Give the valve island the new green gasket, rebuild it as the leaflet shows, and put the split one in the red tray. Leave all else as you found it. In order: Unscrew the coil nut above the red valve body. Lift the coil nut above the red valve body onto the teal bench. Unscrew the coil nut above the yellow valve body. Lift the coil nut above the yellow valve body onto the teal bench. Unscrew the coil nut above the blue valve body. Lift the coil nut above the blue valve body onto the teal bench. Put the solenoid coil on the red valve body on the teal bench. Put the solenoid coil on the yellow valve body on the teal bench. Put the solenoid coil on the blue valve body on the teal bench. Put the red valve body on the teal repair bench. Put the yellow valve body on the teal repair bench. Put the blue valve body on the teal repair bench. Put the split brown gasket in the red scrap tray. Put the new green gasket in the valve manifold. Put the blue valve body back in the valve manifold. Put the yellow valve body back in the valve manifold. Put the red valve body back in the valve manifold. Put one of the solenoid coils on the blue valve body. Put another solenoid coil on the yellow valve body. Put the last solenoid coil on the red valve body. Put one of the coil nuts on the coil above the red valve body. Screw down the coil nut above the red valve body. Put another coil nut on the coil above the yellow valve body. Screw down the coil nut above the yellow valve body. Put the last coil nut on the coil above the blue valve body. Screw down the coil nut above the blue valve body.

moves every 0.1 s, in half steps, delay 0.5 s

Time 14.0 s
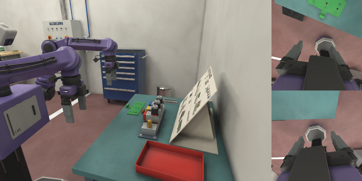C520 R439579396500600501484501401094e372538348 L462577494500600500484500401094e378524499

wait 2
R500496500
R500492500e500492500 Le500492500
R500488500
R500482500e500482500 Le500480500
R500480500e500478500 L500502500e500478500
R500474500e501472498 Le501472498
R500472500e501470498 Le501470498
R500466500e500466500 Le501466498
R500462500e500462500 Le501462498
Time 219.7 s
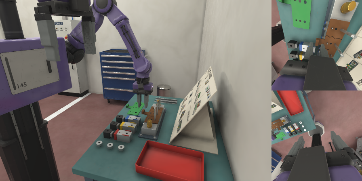C520 R464515345501600501452501412094e384473322 L508600448500600500595500468026e466474466

hold
hold
hold
hold
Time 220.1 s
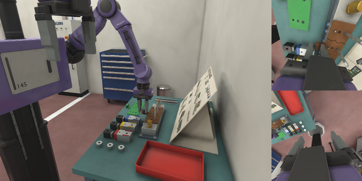C520 R464515345501600501452501412094e384473322 L508606448500600500595500469026e469477464

hold
L503502504500500500474
hold
hold
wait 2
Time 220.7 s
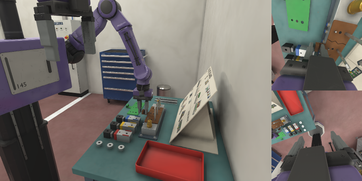C520 R464514345501600501452501412094e384473322 L508607448500600500595500469026e470478464

hold
L502498501
L502492501
L502486501
L500482500
L500480500
L500480500
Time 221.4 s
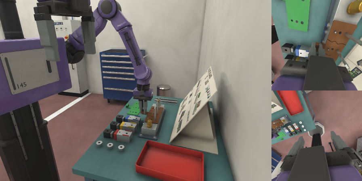C520 R464514345501600501452501412094e384473322 L508607449500600500595500469011e470478464

L500482500
L502486501
L502490501
hold
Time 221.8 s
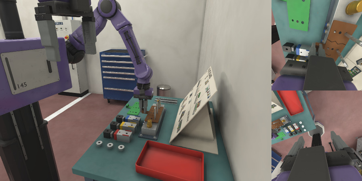C520 R464515345501600501452501412094e384473322 L508605449500600500595500469011e469478465

hold
hold
hold
L500494500e495496504
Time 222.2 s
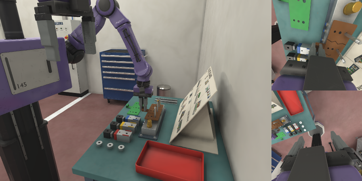C520 R464515345501600501452501412094e384473322 L508602449500600500595500468011e468476465

L500488500
L500480500
L500474500
L498472499
L498472499
L498472499
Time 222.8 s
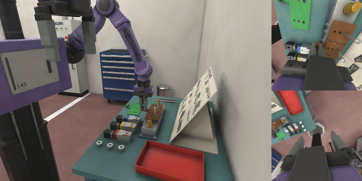C520 R464515345501600501452501412094e384473322 L508602449500600500595500469011e467475466

L500470500
L500470500
L499470502
L499470502
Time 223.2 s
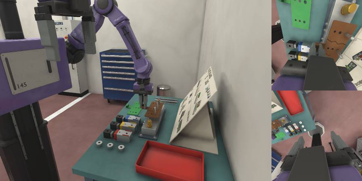C520 R464515345501600501452501412094e384473322 L508598449500600500595500469011e465473467

L497472501
L498474499
L498478499
L500480500
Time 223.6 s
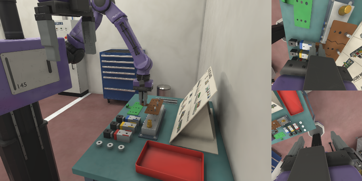C520 R464515345501600501452501412094e384473322 L508594449500600500595500469011e462471468

L502486501
L502490501
hold
hold
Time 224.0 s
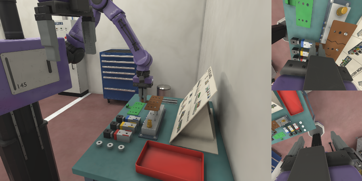C520 R464515345501600501452501412094e384473322 L508589449500600500595500469011e459468469

hold
L500488500
L499478497e489492508
L496470482
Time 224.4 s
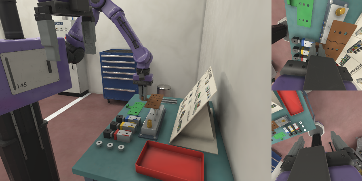C520 R464515345501600501452501412094e384473322 L508586449500600500595500469011e458467469

L493470464500502500500
L491478447500508500500
L491488435500516500500
L490496432500528500500
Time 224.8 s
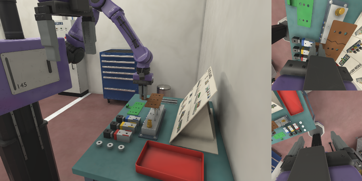C520 R464515345501600501452501412094e384473322 L508585449500600500595500469011e457467469

L492500433500536500500
L491500435500542500500e511508488
L490502437498544499500
L490500437498546499500
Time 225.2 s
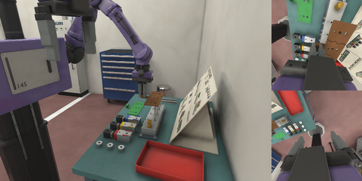C520 R464514345501600501452501412094e384473322 L507581443500600500594500467011e455465468

L488502436498546499500
L488502436500546500500
L488502436500546500500
L488502436500546500500
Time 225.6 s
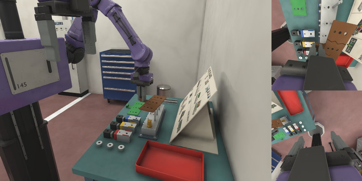C520 R464515345501600501452501412094e384473322 L505581432500600501585500448011e456466464

L489502434498546499500
L489502434498546499500
L490502437498546499500
L490502437500546500500e519520483
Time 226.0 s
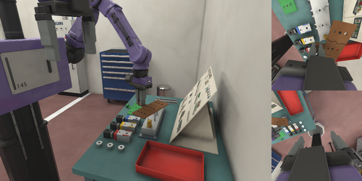C520 R464515345501600501452501412094e384473322 L503582421500600500569500427011e458468461

L492502436498546499500
L495504435500546500500
L502506435498546499500
L510506437500546500500
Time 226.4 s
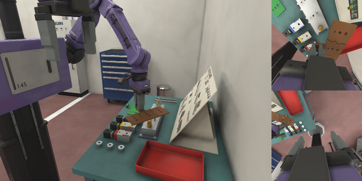C520 R464515345501600501452501412094e384473322 L501582410500600500547500412011e460470457

L518508439498546499500
L528510442500546500500
L535512446498546499500
L543512453498546499500
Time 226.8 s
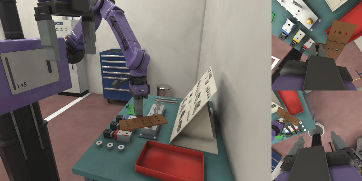C520 R464514345501600501452501412094e384473322 L500583398500600500518500402011e464475453

L548512460498546499500
L552514465498540499500
L556516470500532500500
L566518468
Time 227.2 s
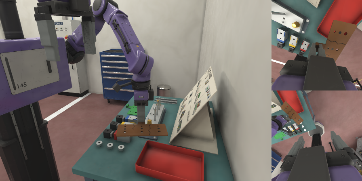C520 R464515345501600501452501412094e384473322 L504585389500600500492500400011e468482448

L574524466e527578469
L577536465498502499500
L573550468
L557564477
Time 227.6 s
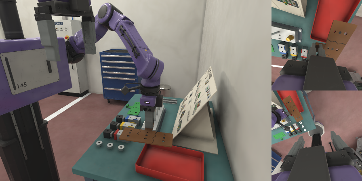C520 R464515345501600501452501412094e384473322 L511587383500600500470500405011e472488445

L537572484
L517574491
L506570494
L501562498
